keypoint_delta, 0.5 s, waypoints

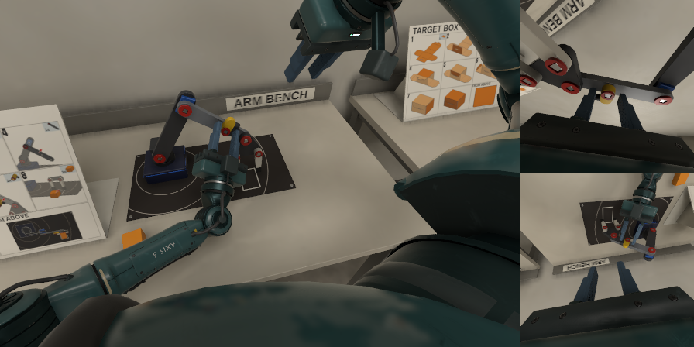R 69 176 377, -32 83 46, -89 -10 -44, 36. L -79 353 450, 8 -36 93, -75 -63 -18, 39. Base. Head -32 48. Camera 521, 0 74 67, 100 0 0

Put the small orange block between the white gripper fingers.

R457530510497495521474507456 L477469431488530512495524504 B500500500 E501500
